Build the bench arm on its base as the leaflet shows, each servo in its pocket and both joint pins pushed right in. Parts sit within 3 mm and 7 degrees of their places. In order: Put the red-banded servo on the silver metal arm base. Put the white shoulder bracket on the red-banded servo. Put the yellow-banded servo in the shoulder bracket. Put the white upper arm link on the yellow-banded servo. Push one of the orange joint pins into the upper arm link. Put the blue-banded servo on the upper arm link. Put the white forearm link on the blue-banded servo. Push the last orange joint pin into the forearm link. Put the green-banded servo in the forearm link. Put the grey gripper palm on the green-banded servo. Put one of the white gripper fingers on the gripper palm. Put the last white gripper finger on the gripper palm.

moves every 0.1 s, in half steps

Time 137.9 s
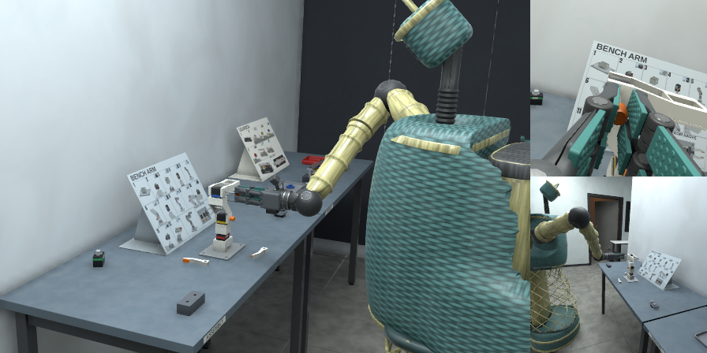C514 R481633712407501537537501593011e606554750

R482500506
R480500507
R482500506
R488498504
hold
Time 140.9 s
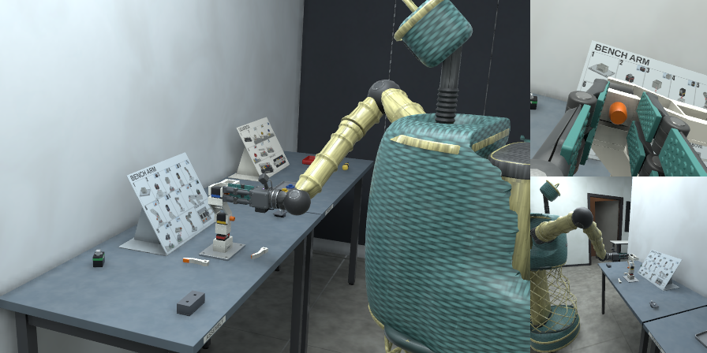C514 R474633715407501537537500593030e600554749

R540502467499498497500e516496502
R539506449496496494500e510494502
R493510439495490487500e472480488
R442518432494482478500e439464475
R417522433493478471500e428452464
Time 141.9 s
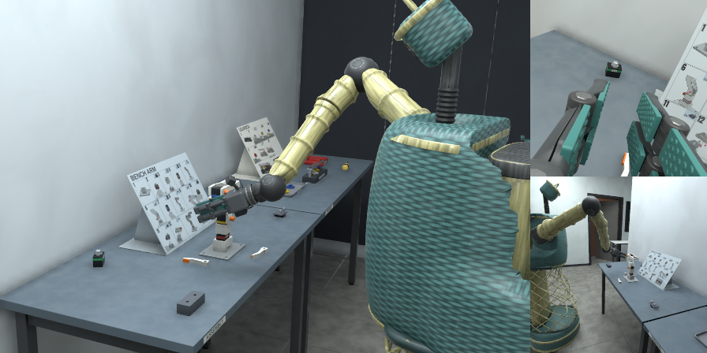C514 R451642685409542506507500600030e577536734

R429514442499478467500e421438419
R426516439500478470500e413440407
R425514441503480473500
R432512446503484477500
R451508462501492487500
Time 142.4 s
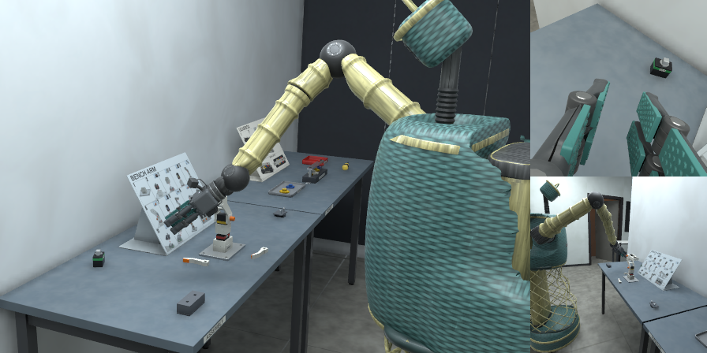C514 R432646670422563492489500599030e555522711

R471506477500498496500
R487502490
hold
hold
hold
hold
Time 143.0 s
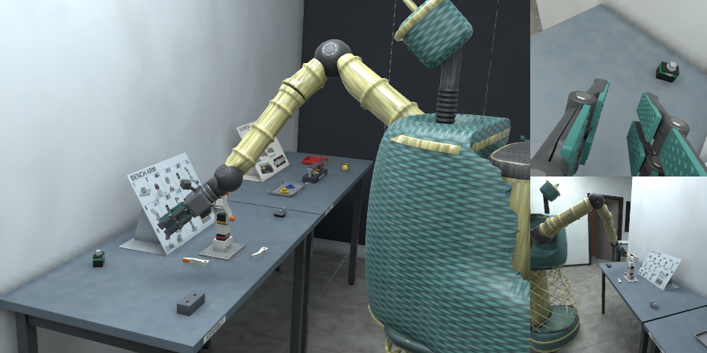C514 R429646668423563491489501599030e550522706

B507500500
B521500500
B535500499
B544500499
B548500500
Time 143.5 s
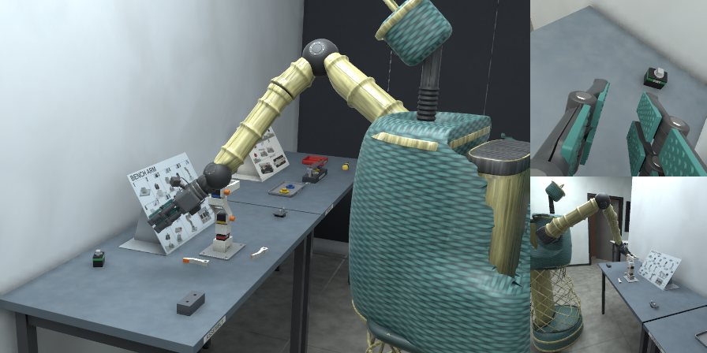C514 R418647676423563491490501599030e539522715

B548500500
B543500500
B532500500
B518500500
hold
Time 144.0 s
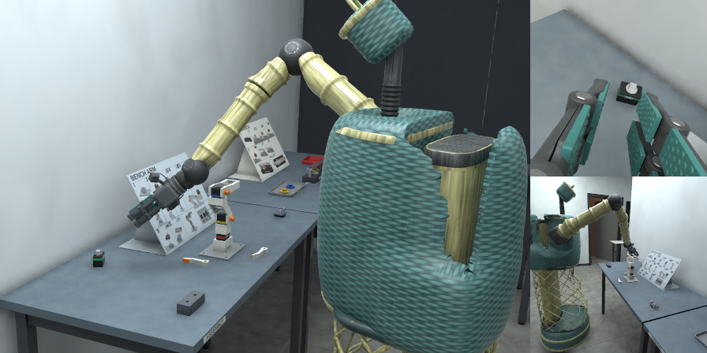C514 R402647688423564491489501599030e524522726

hold
hold
R497504501
hold
hold
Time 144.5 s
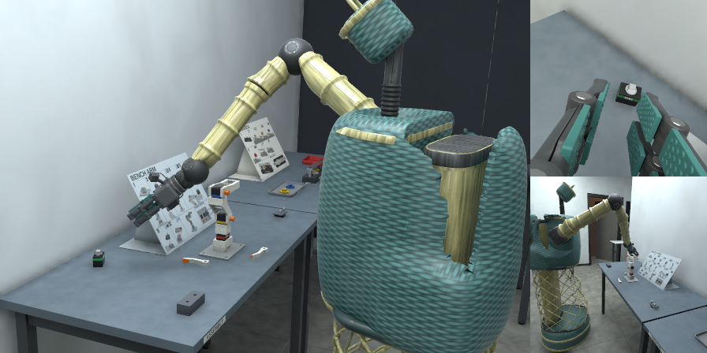C514 R402647687423563491489501599030e523522726

hold
hold
R497502501
R488504502
R477508503500500500530
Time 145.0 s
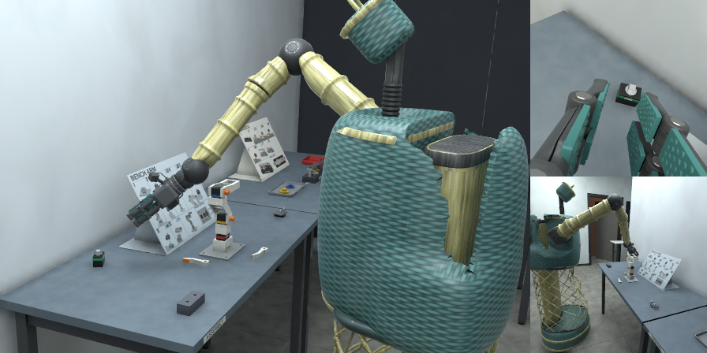C514 R401647687423563491489501599030e523523726

R453518509
R431526515500500500535
R416532519
R412536518
R423544513502498501500
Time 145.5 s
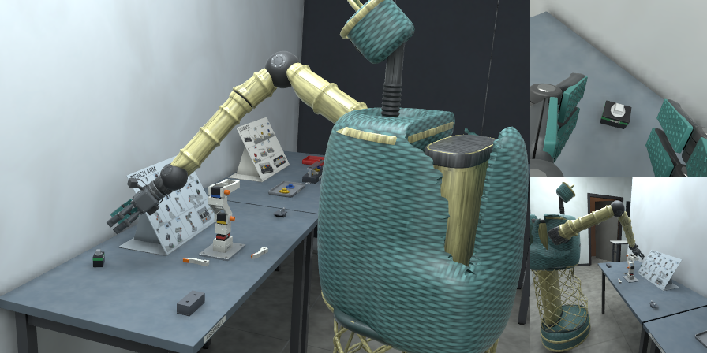C514 R383654691423564491489501599068e511534722

R440550510
R463544506
R482530501
R494512500
hold
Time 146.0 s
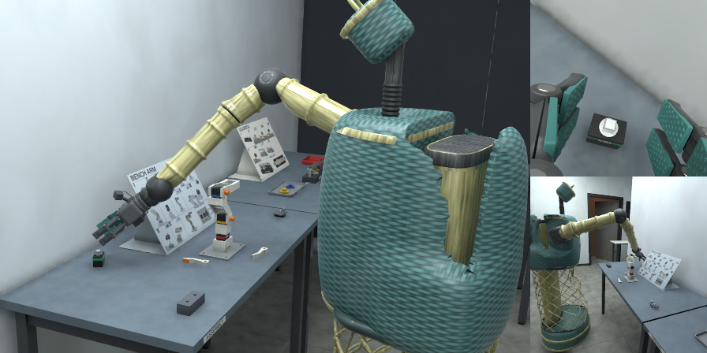C514 R373664692423563491488500599068e504546721

hold
hold
R500500500
hold
R499500502
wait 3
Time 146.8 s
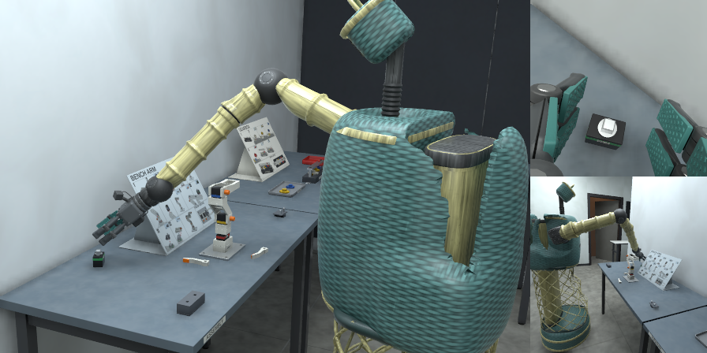C514 R373664693423563491488500599068e504546721

R494510498
R490524498
R484542498e479532489
R479552498501500498500e475542487
R482548497e479546493
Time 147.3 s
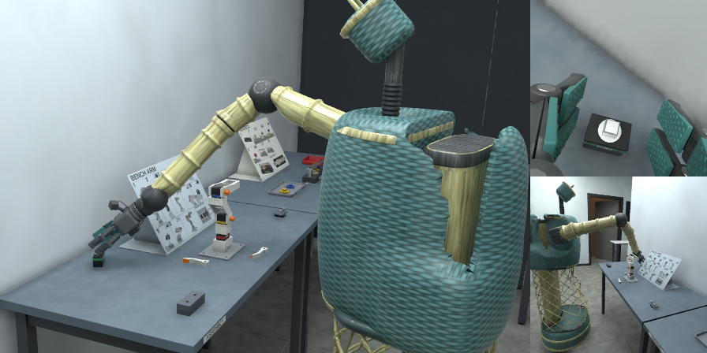C514 R369673692424564491488500599068e500553719

R487540499500500500488e486538496
R493524501e490526498
R496512498e496514500
Re499506502
hold
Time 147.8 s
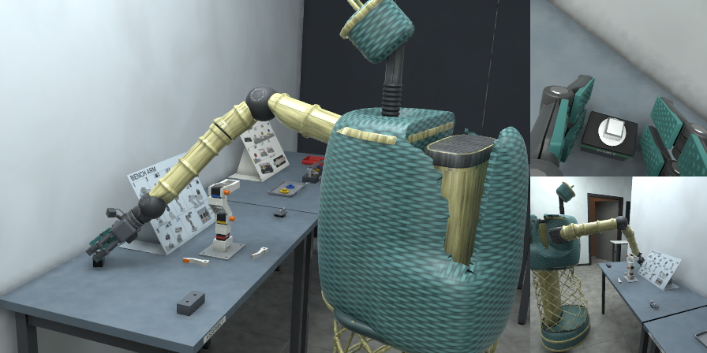C514 R368678692424564491488500599056e498559719

hold
R500500500502500501460
R500500500502500501460
R500500500500500500460
R500500500500500500490
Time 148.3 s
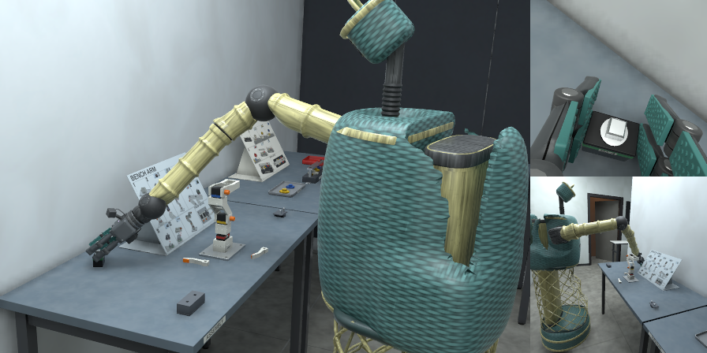C514 R368678692423564491488500599045e498559719

R500500500500500500490
R501500498500500500490
hold
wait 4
R500486500
R502470501
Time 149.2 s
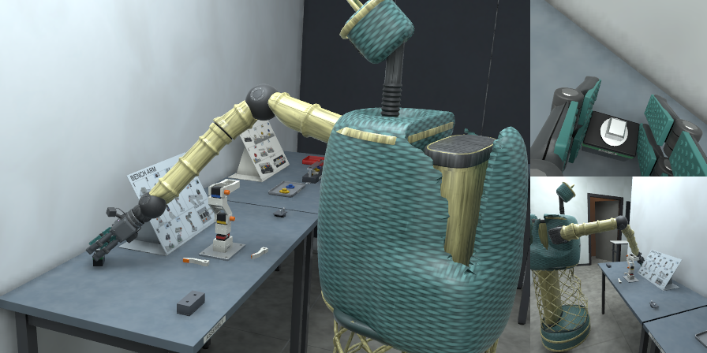C514 R368676692423564491488500599045e498558719

R512446507500502500500
R525428513500504500500
R547420522498506499500
R563422531498508499500
R570424536500510500500
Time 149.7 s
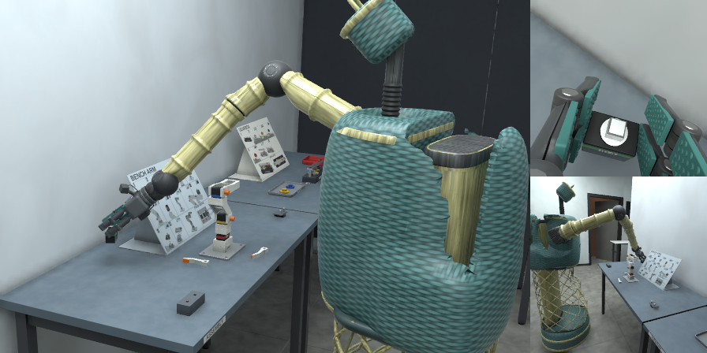C514 R379657698423563495494500600045e508540721

R570426536501510498500e557410504
R570426534501510498500e560408497
R570424536500512500500e562412496
R572426536500514500500
R573428537499514497500
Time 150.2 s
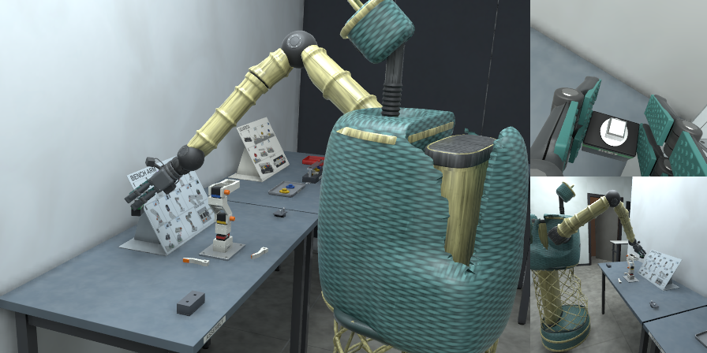C514 R399637708423563504505500600045e525517722

R577432539499512497500
R579436539500512500500
R582442543500514500500
R584446544500514500500e575436486
R586450542501514498500e576440484
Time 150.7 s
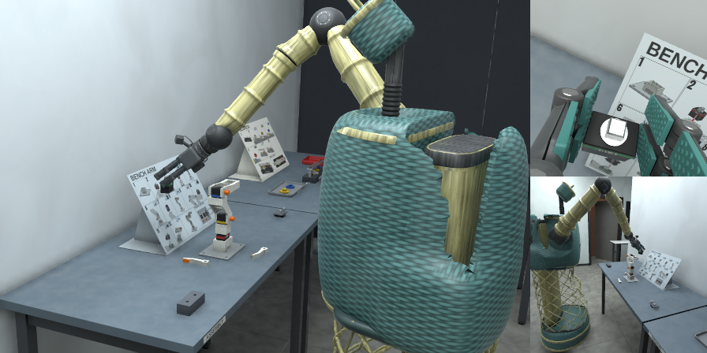C514 R421621719423563513517500599045e546498722

R586456542501514498500e580448490
R589462546500514500500e583456493
R593468547498512499500e584460496
R595472548499512497500e585466499
R596476546501512498500e586472501
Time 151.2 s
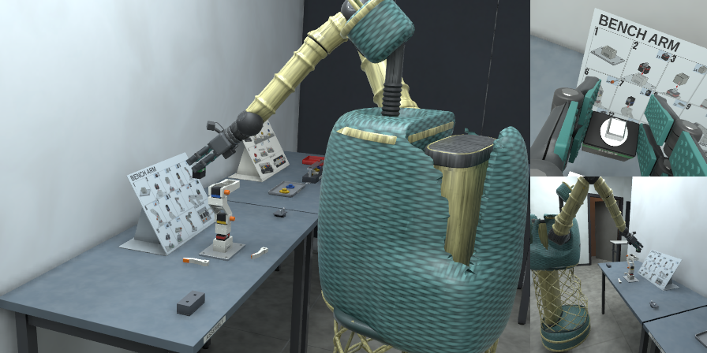C514 R446611731426563522528500596045e570487721

R596480546500512500500e588478502
R593486547500510500500
R583502541501508498500
R569520533501508498500
R539528521
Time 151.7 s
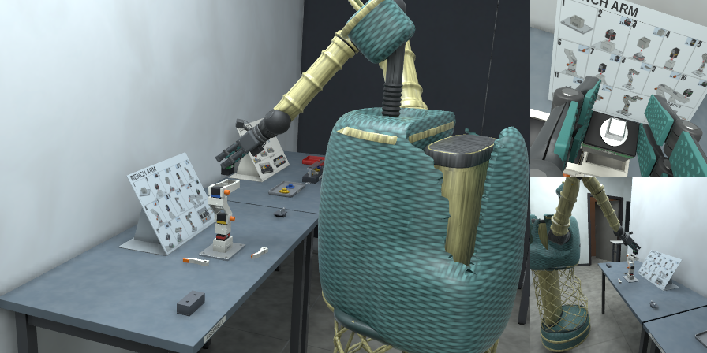C514 R469612742428563528536500593045e591486725

R514528508
R501518503
hold
hold
hold
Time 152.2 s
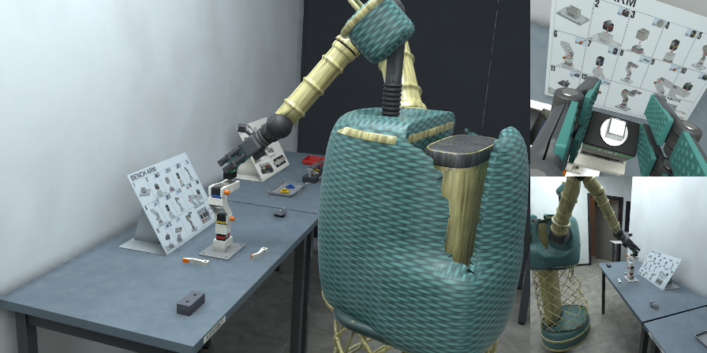C514 R469615743428564528536500593045e592488729

R500506500
R500512500
R498516499500498500500
R498516499
R500516500
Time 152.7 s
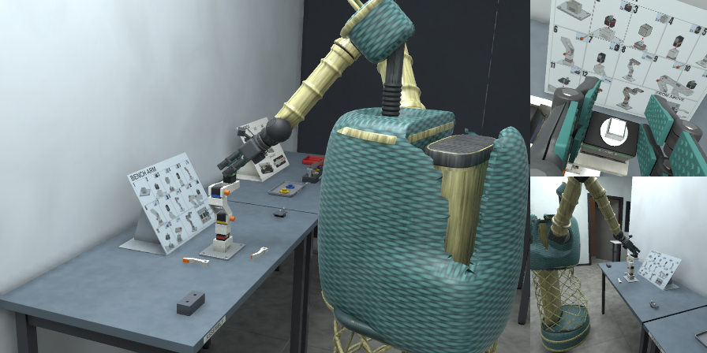C514 R469618743428564527535500594045e591491732

R500514500
R500510500
R500506500
hold
R501500498
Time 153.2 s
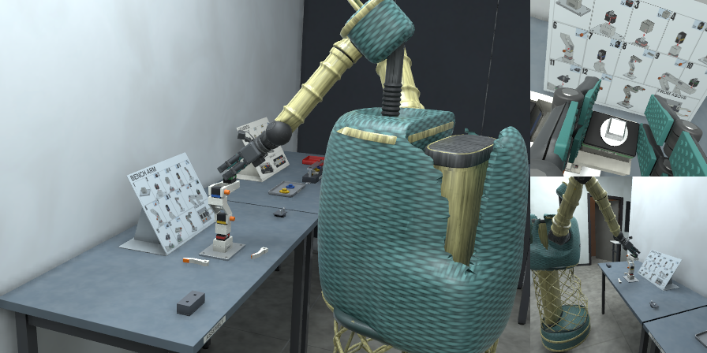C514 R469621743428564527535500594045e591493734

Re496496494
hold
hold
R498504499
R500510500
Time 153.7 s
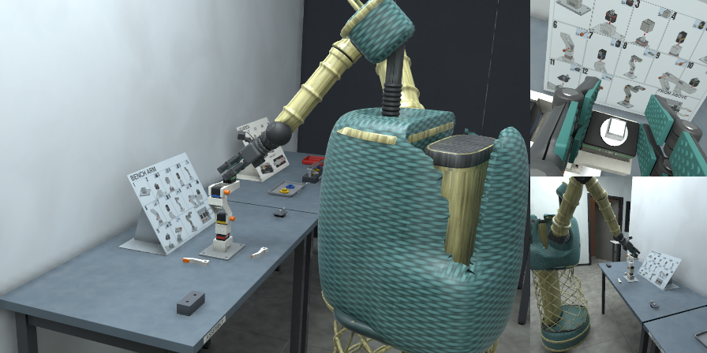C514 R469621743428564527535500594045e590493734

R500514500
R501512498
R501506498
R499502497
hold
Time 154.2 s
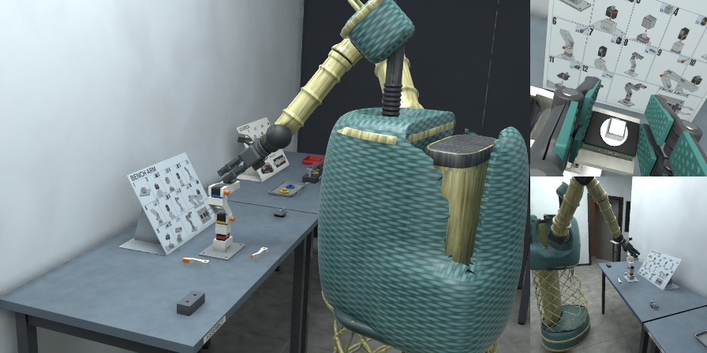C514 R469623743428564527535500594045e589495736

hold
R500500500500500500515
R500498500
hold
hold
hold
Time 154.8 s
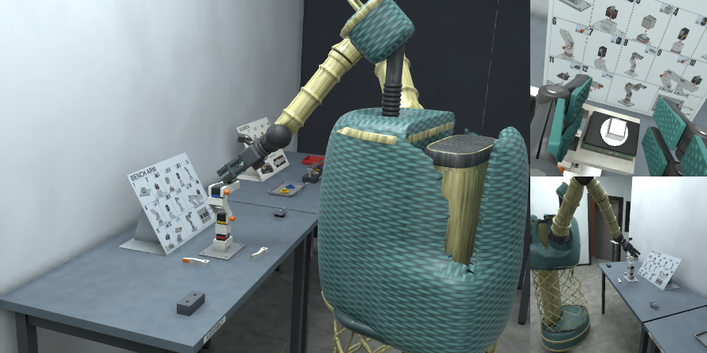C514 R469623743428564527535500594060e589495736

hold
hold
R504488495
R512476496
R527460507500504500500
R539454525500512500500
